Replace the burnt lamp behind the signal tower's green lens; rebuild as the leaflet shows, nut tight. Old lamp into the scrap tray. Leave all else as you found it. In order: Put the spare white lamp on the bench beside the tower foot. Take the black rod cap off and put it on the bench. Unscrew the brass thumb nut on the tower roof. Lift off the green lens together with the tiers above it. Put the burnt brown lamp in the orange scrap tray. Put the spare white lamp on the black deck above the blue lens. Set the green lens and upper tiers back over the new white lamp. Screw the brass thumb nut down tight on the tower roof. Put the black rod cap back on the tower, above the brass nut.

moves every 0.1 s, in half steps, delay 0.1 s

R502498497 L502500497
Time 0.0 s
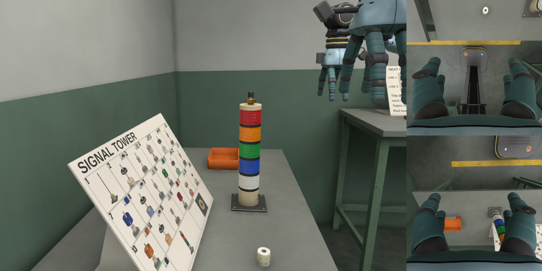C515 R597528469500600500487500401112t519434631i519566631m481566631r481434631e669497472 L562513359500600500514500599112t519566631i519434631m481434631r481566631e573469284

B501497500
B503488500
B507476500
B510464501
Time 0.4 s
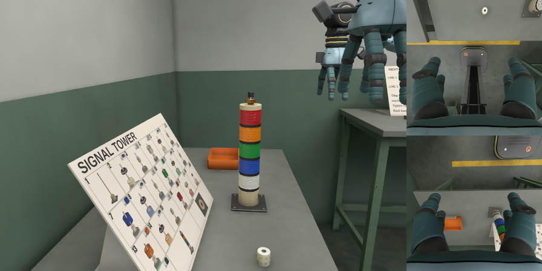C515 R596527472500600500487500401112t519434631i519566631m481566631r481434631e668497476 L561513362500600500514500599112t519566631i519434631m481434631r481566631e573469289

B513455501
B515449501
B516445501
B516445501
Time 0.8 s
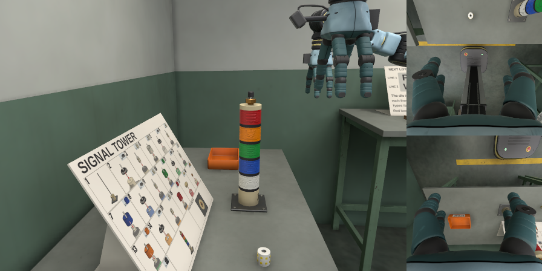C515 R592528495500600500487500401112t519434631i519566631m481566631r481434631e665497497 L558513384500600500513500599112t519566631i519434631m481434631r481566631e570469309

B515448501
L503498495 B513453501
B511461501
R503496495 B508471500
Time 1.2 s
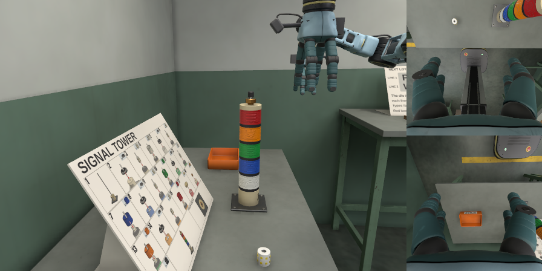C515 R589528515500600500487500401112t519434631i519566631m481566631r481434631e662497518 L555513405500600499513500599112t519566631i519434631m481434631r481566631e567469329

B505484500
hold
hold
hold
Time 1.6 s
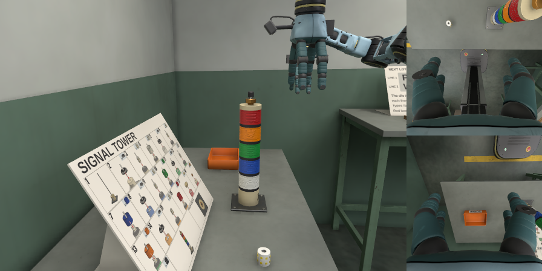C515 R588528519500600500487500401112t519434631i519566631m481566631r481434631e661497522 L554513408500600500513500599112t519566631i519434631m481434631r481566631e566469332

hold
hold
hold
hold
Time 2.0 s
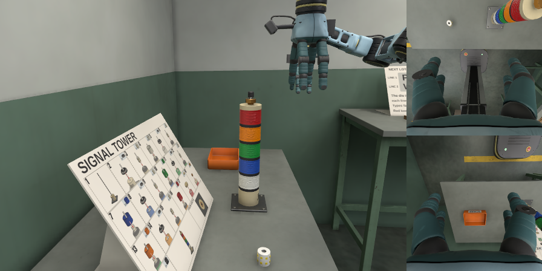C515 R588528519500600500487500401112t519434631i519566631m481566631r481434631e661497522 L554513409500600500513500599112t519566631i519434631m481434631r481566631e566469333

hold
R502506489496506507500t500504500i500496500m500496500r500504500 L499512490497510501500t500495500i500505500m500505500r500495500
R501520487489512515500t500512500i500488500m500488500r500512500e521528492 L494530487495524501500t500488500i500512500m500512500r500488500
R499542478478520526500t500512500e542558480 L484556479489544503500t500488500i500512500m500512500r500488500
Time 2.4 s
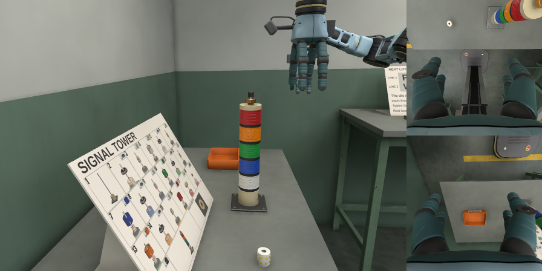C515 R588529518497600498484497401107t519439631i519562632m481562632r481438632e663499521 L554515407500600498518502598106t519561631i519439631m481439631r481562631e566470333

R497560470468528535500t500511500i500489500m500489500r500511500e559580467 L477580468484564504500t500489500i500511500m500511500r500489500
R495578458456536544500t500511500i500490500m500490500r500510500e576592450 L467606457476584502500t500489500i500511500m500511500r500489500
R490590450447540547500t500511500i500489500m500489500r500511500 L460626449470600499500t500489500i500511500m500511500r500489500
R479594446438538547500t500511500i500489500m500489500r500511500 L454638448464610495500t500489500i500511500m500511500r500489500
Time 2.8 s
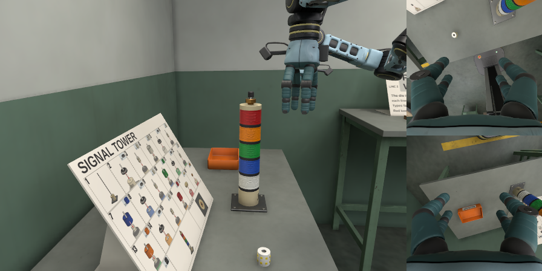C515 R587541512473594478470470409078t519454631i519548632m481548632r481452632e674513514 L548531401496599487558513580078t519546631i519452631m481452631r481548631e564477333

R461594444429534542500t500511500i500490500m500490500r500510500 L451642448459614490500t500489500i500511500m500511500r500489500
R435586445425522533500t500511500i500489500m500489500r500511500 L449642449457612486500t500489500i500511500m500511500r500489500
R409576446425512525500t500511500i500489500m500489500r500511500 L449642449456610481500t500494500i500511500m500511500r500489500
R388556450432500518500t500511500i500489500m500489500r500511500 L449640449458604477500t500495500i500505500m500505500r500495500
